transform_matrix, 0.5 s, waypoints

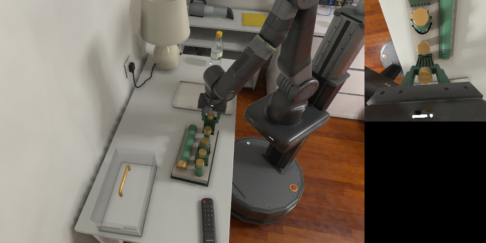R 376 -133 126, 0 0 -100, 67 -75 0, 49. Base. Camera 866 370 945, -36 -52 -77, -83 56 1
matrix: 0.745 0.667 -0.004 0.376 0.667 -0.745 -0.002 -0.133 -0.005 -0.002 -1.000 0.126; gripper: 0.049
base: 0.000 0.000 0.000

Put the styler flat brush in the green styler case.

matrix: 0.745 0.667 -0.004 0.376 0.667 -0.745 -0.002 -0.133 -0.005 -0.002 -1.000 0.118; gripper: 0.039
